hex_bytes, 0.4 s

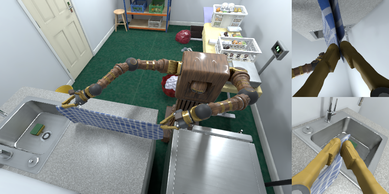R -508 635 441, -91 27 -31, -32 0 95, 2. L 63 647 304, -86 51 -7, 8 0 -100, 3. Camera 1796, -3 79 61, 100 4 0

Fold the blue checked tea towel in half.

800800800800800800F22800800800800800800FFF
